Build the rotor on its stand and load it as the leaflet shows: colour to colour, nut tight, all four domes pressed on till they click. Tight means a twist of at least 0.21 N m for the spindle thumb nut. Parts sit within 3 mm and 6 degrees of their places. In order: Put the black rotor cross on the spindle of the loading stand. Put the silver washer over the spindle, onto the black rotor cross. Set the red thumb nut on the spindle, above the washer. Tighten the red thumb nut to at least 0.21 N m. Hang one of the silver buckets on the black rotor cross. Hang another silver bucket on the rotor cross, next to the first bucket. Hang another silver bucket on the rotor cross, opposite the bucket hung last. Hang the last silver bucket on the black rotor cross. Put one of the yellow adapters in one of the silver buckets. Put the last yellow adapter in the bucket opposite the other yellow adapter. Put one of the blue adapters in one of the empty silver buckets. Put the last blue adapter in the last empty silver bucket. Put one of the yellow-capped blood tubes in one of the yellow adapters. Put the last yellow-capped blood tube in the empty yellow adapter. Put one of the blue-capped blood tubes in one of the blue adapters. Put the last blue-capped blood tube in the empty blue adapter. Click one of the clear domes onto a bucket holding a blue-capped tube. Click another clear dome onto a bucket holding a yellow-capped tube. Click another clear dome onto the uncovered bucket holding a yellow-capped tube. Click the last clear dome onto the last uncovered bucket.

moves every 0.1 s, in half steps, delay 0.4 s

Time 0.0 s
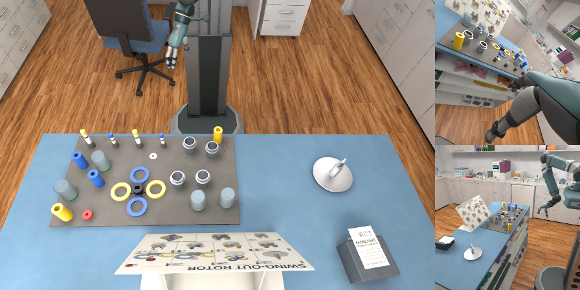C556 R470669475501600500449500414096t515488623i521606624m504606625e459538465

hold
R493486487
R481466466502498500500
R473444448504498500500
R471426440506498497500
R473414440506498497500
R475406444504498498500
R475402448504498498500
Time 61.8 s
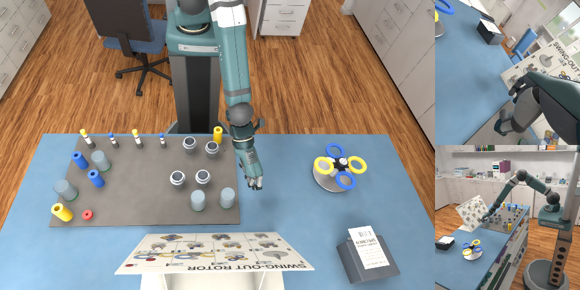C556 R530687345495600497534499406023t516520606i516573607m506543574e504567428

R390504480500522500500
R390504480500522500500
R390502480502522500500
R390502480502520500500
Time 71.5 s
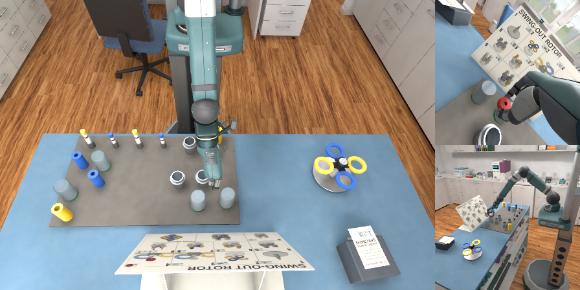C556 R506681342499600500513500401013t515528624i515567625m507544563e492563429

R610494522500480500500
R610492522500482498500
R610492522500482498500
R608492522500482500500
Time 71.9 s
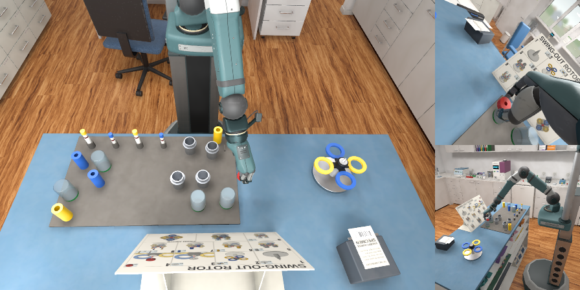C556 R530679346499600500528500404013t515528624i515567625m507544563e502562431

R608492522500482500500
R610492522500482500500
R610492522500482500500
R608492522500484500500
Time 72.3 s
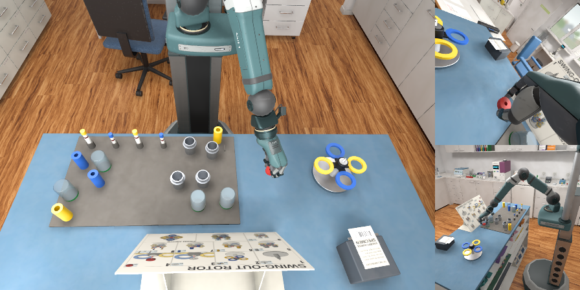C556 R553677350499600500542501409013t515528624i515567625m507544563e512564433

R606492523500484498500
R609492524500484498500
R608492522500484498500
R606494523500484498500
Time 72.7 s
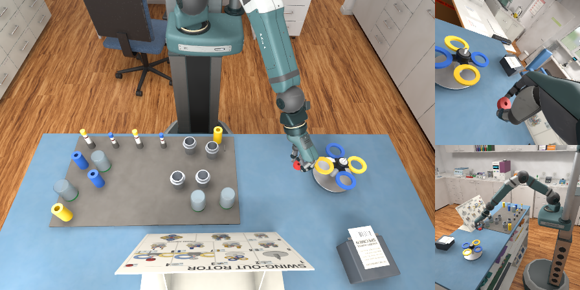C556 R576676354499600501554501416013t515528624i515567625m507544563e521568435

R600498521500486500500
R578506517500490498500
R551514511498494498500
R525510508
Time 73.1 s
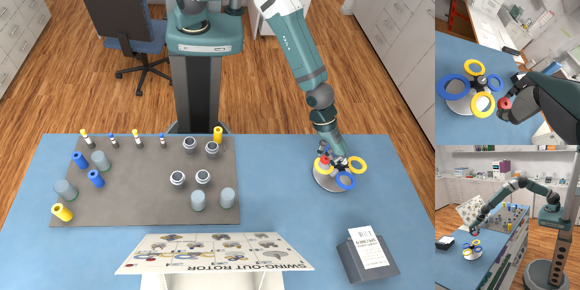C556 R599674359499600501564501423013t515528624i515567625m507544563e531575436

hold
R500500502500500500500
R500500500
hold
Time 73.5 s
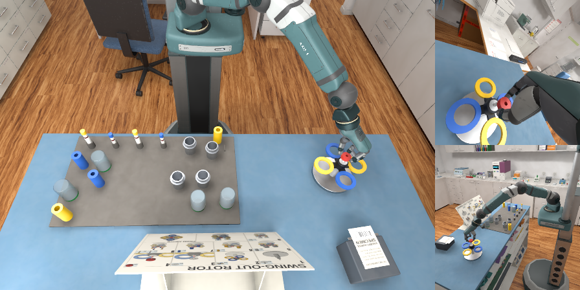C556 R616676362499600500570501428013t515528624i515567625m507544563e539584437

Rt502512497m500501500
R498500500
R498502502
R500508502
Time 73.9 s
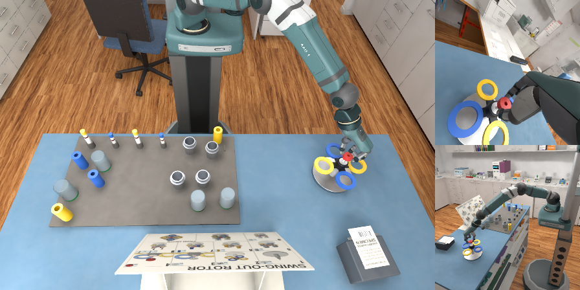C556 R617676362499600500570501429013t515528624i515567625m507544563e539585437

R500514500
hold
hold
hold
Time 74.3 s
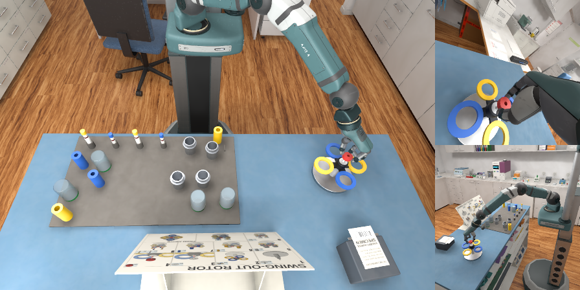C556 R617676362499600500570501429013t515528624i515567625m507545563e539585437

R500500500
R500502500
R500508500
R500512502
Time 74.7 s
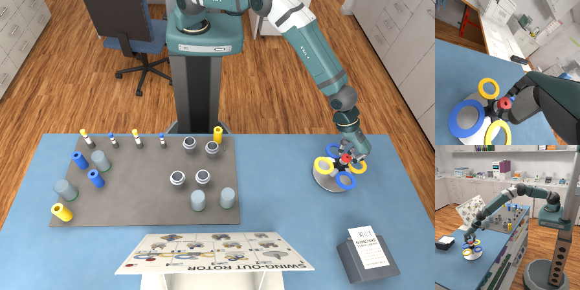C556 R617678362499600500570501429013t515528624i515567625m507545563e540586437

hold
R498504500
hold
hold
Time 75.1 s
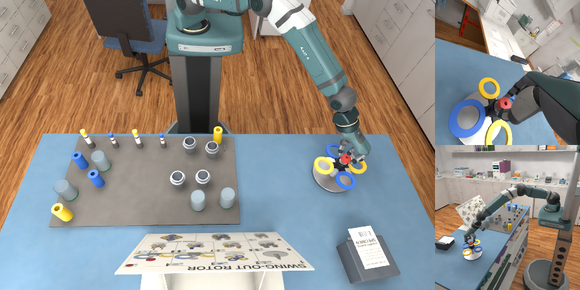C556 R617679362499600500570501429013t515528624i515567625m507545563e540587437

hold
R500500502
Rt501506499i501494499
Rt500499500i500499500
Rt500498500i500502500
Rt500496500i500504500
Rt500489500i500510500m500499503
Rt500478500i500523500m500499506
Rt500475500i500524500m500500506
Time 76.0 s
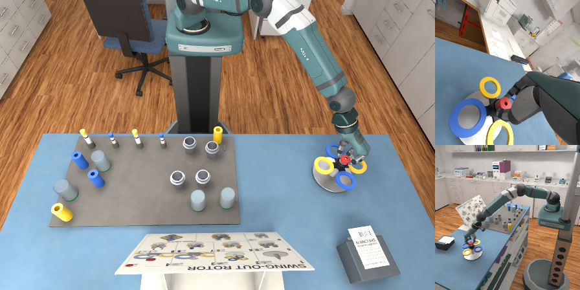C556 R617680362499600500570501429015t515527624i515568625m507545563e540587437

Rm500500506
Rm500499505
Rm500499504
hold
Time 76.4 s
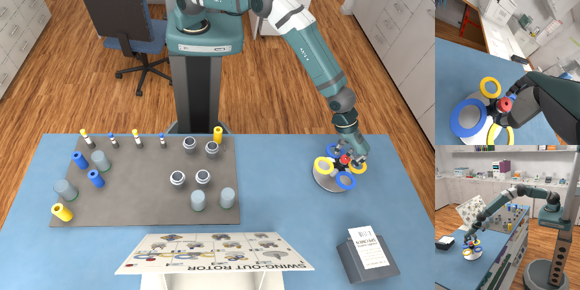C556 R617680363499600500570501429039t515511625i515586626m507544567e540587437

hold
R494498503502500504500m500500501
R487492511509500507500
R483488516513502511500
R483488516513502511500
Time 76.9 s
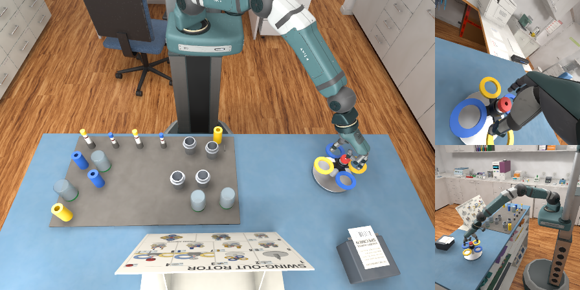C556 R617680363499600500570501429058t515498624i515596625m507544573e540587437

R483492514509500509500
R483496514
R481500510502502502500
R478500502
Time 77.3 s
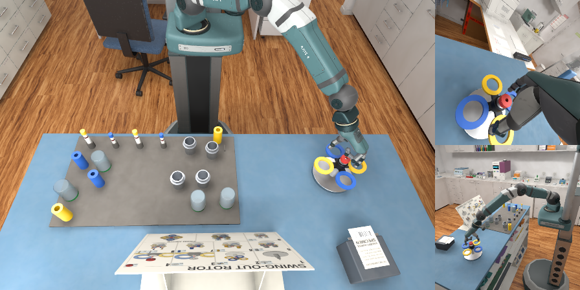C556 R615679365494600506570508429058t515498624i515596625m507543574e540586437

R476500498500502500500i500496501
R474500500500502500500i500493501
R477500512i500491502
R480500524i500490502
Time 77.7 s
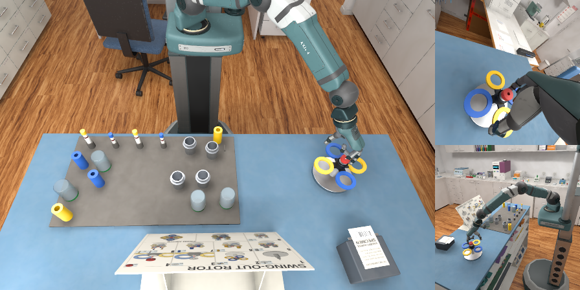C556 R611678368491599510569514429059t515498624i515600625m507544574e539583438

R489500531i502489503
R501500536500496500500i503489503
R517502531500494500500i504494502
R526502520500494502500i503500500
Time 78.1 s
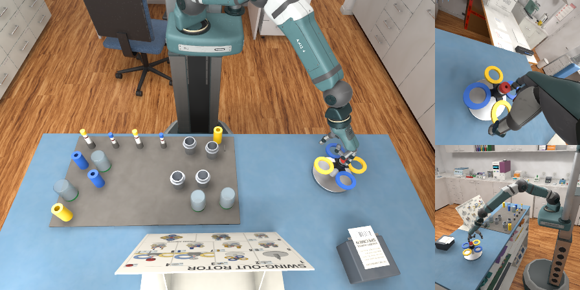C556 R607678368491599510568514427060t515498624i514602624m507544574e536579438

R529502505i500504499
R527500492500498500500i499507498
R525498484i499509498
R516498478i498513498
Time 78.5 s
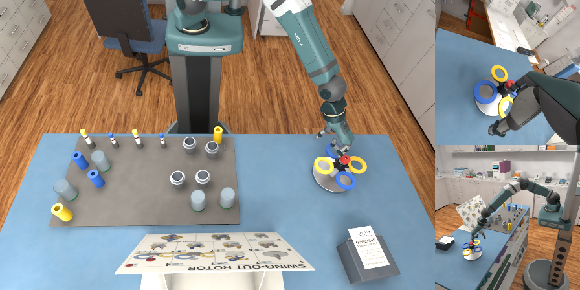C556 R606678374491599510569513429054t515498624i515590627m507544574e536575440

R504500474i497513498
R492500473500504500500i497510498
R484500475500506500500
R476500480500506500500i497499500
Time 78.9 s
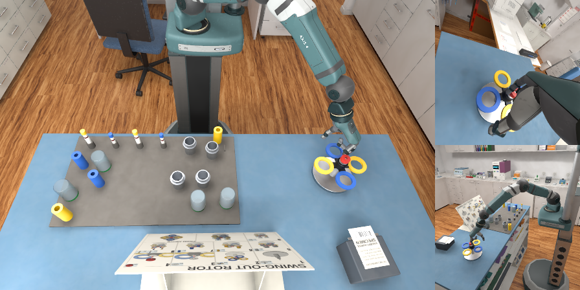C556 R612678374490599510570514430053t515498624i517588626m507544574e539580440

R475500490i498496500
R476500500i499495501
R479500510500502500500i501494501
R482498522500500500500i502493502
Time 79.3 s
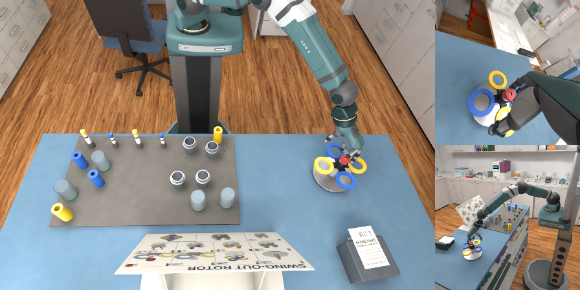C556 R611678369490599510569514429061t515498624i515604624m507544574e539583438

R491500531500498500500i503492502
R501500534500496500500i504491503
R515500531500494500500i505493503
R528500524i505497502
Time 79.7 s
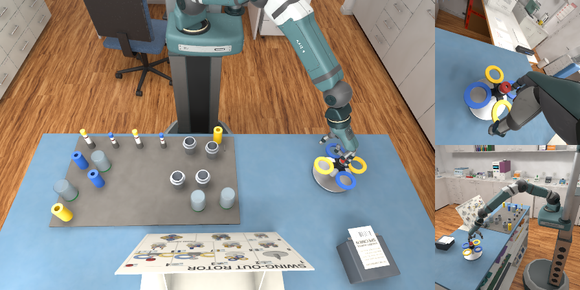C556 R606678368490599510567514427060t515498624i512602623m507544574e536580438

R535500509500494500500i504501500
R534500495i502504499
R527500486500498500500i502508499
R518500480i500512498
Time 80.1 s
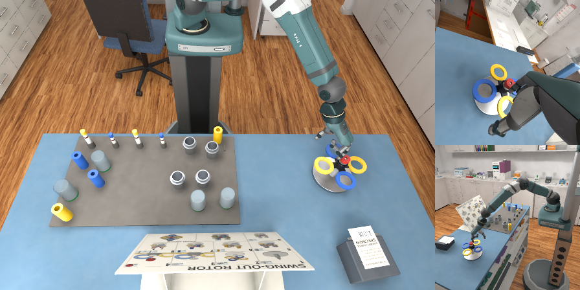C556 R605678373491599510568514428055t515498624i513592626m507544574e536576440

R506500475500502500500i499512498
R493500472500504500500i499510498
R484500475i497506498
R476500480500504500500i496502499
